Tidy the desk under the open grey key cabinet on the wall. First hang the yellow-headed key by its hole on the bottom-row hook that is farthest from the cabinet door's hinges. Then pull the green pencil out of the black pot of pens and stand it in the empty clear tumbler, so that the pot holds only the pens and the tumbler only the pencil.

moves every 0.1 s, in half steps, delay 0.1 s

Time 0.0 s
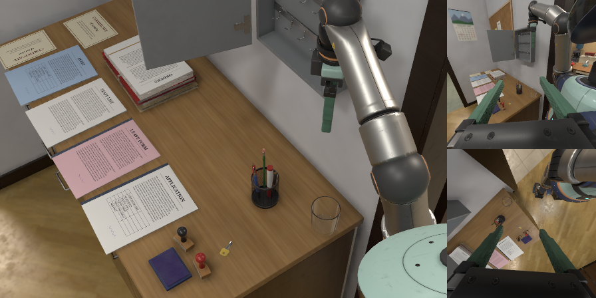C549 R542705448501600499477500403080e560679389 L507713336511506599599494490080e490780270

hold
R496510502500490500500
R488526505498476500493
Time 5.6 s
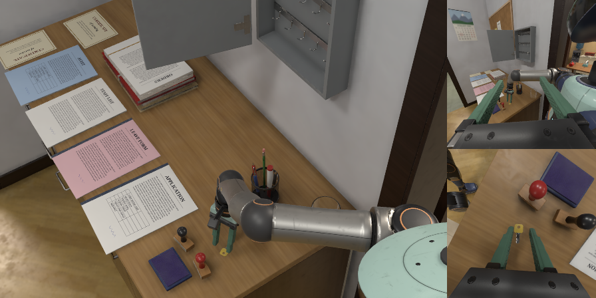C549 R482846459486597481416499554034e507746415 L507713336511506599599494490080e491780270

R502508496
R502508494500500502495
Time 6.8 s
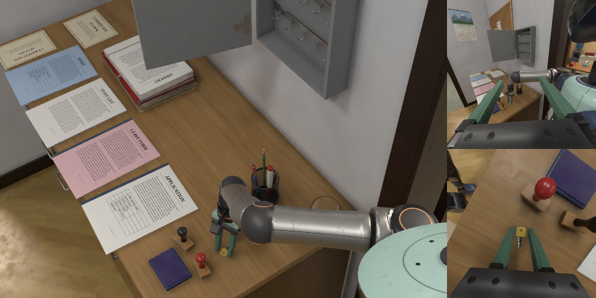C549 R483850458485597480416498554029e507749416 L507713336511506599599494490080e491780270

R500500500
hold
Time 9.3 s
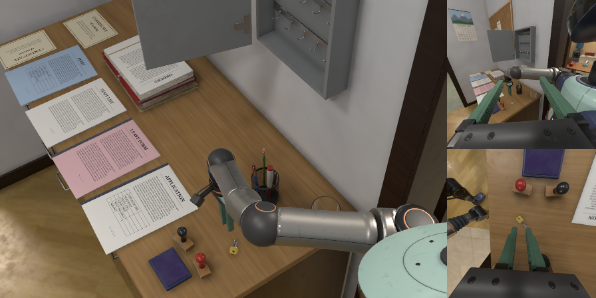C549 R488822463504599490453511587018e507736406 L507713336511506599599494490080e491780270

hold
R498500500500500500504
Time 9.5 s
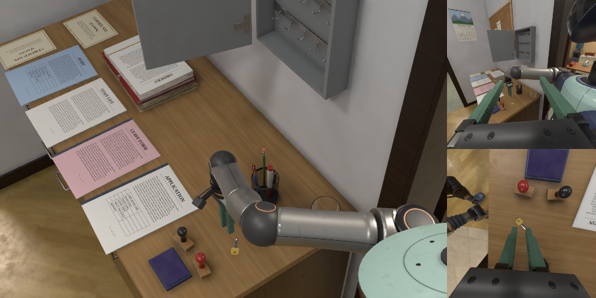C549 R486825462500599488443510582018e507737407 L507713337511506599599494490080e491780270

R500500500500500500500
R500500500500498500503
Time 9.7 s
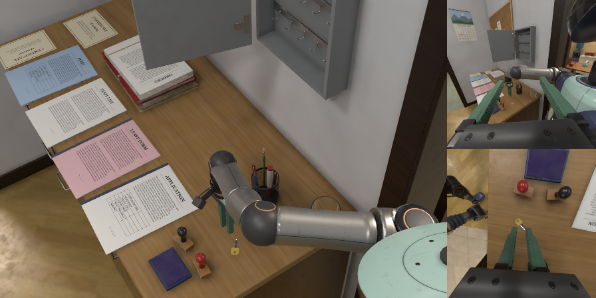C549 R486825462500599488444510582022e507737407 L507713336511506599599494490080e491780270

R500508500500490502500
R502518498502480502505
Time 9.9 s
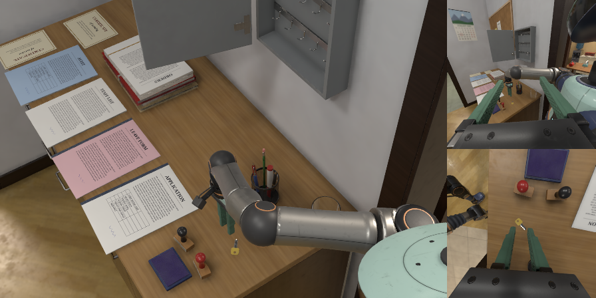C549 R486825462500599488443510582025e507737407 L507713336511506599599494490080e491780270

R506528496504472502500
R504530496504466504504
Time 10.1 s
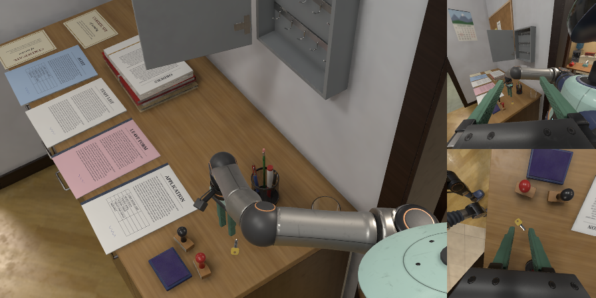C549 R487828461500599489435509576030e507738406 L507713336511506599599494490080e491780270

R504530498504464504500
R506532498504464504500
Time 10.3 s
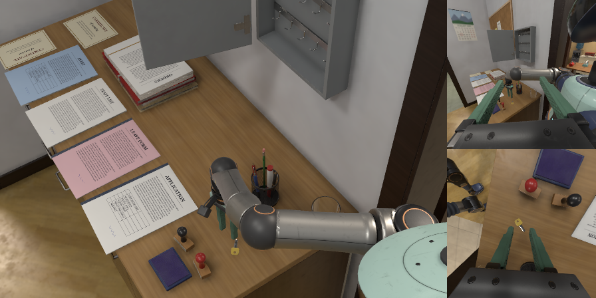C549 R487830461500600490428507569034e507739406 L507713336511506599599494490080e491780270

R506532498504466504500
R506532498504466504500
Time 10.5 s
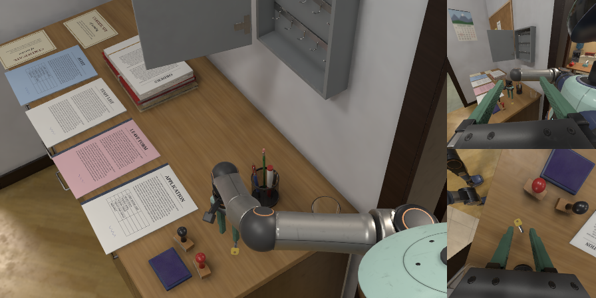C549 R488835461500600492417505556034e507741406 L507713336511506599599494490080e491780270

R506532498504464502500
R504532498504464502500
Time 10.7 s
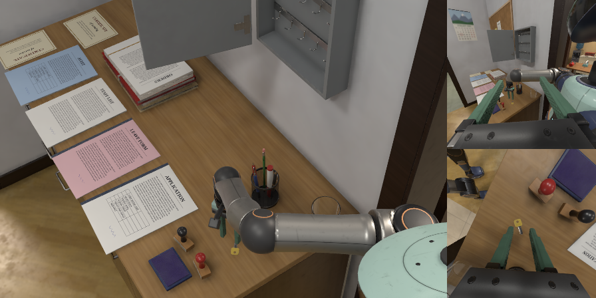C549 R488837461499600493412503548034e507742406 L507713336511506599599494490080e491780270

R504530498504466502500
R506530498506466502500
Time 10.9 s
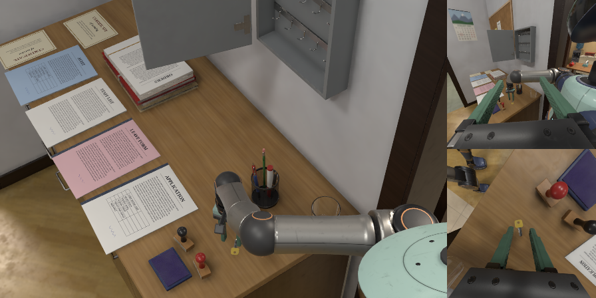C549 R489841460500600494407502536034e506744405 L507713336511506599599494490080e491780270

R504524498504472502500
R502518498502480500500
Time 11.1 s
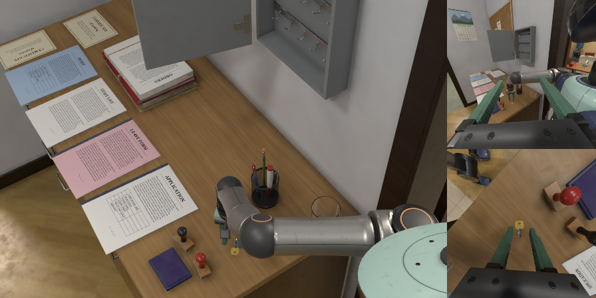C549 R490844460500600496403501523034e506745405 L507713336511506599599494490080e491780270

R502510500502488500500
R502506500
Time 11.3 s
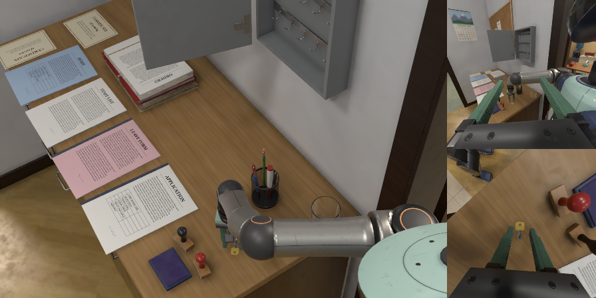C549 R490846460500600497401500516034e506746405 L507713336511506599599494490080e491780270

hold
hold
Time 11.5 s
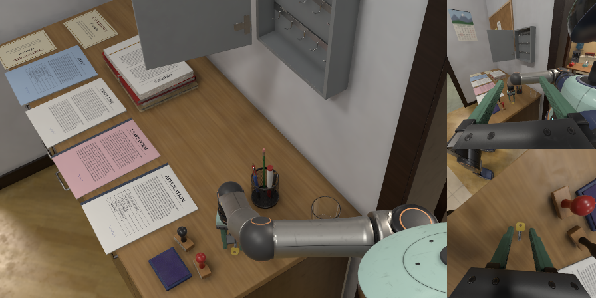C549 R490847460500600497401500513034e506747405 L507713336511506599599494490080e491780270

hold
R500502500
R502504498
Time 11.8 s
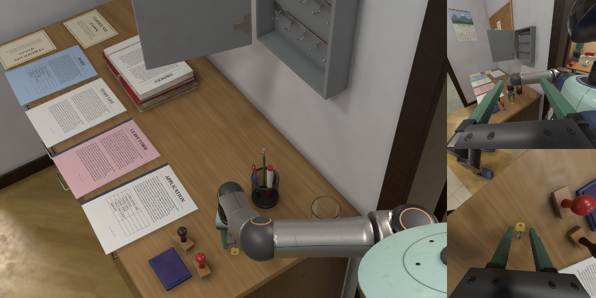C549 R490847460500600497401500513034e506747405 L507713336511506599599494490080e491780270

R504508496
R504508496500498500494
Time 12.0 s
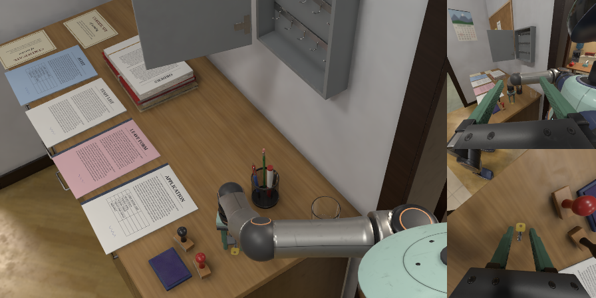C549 R490847460500600497401500513034e506747405 L507713336511506599599494490080e491780270

R502508498
R500508500
